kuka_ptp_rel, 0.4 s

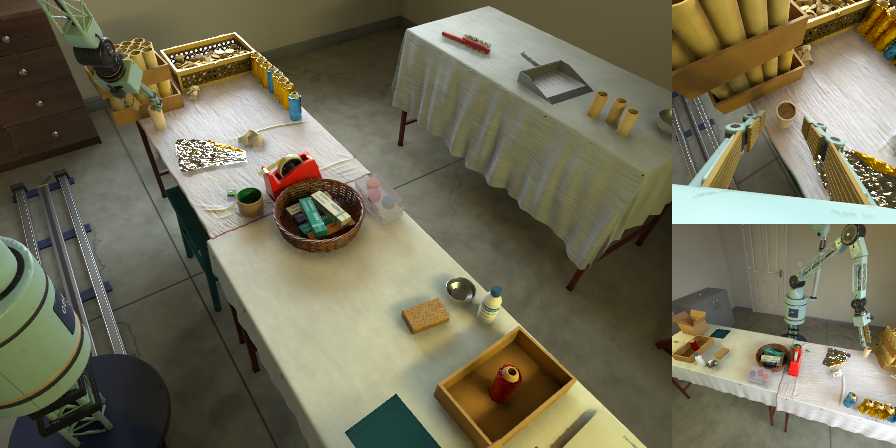R joints -53 47 112 2 -11 -1, 567 712 129, 32 42 -85, 79 -62 0, 74. Torso joints 155. Base. Camera 364 -913 1055, 37 59 -72, 85 -53 1

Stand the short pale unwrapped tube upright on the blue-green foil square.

PTP_REL {A1 0.23, A2 4.37, A3 -3.09, A4 -1.18, A5 -1.29, A6 0.76}
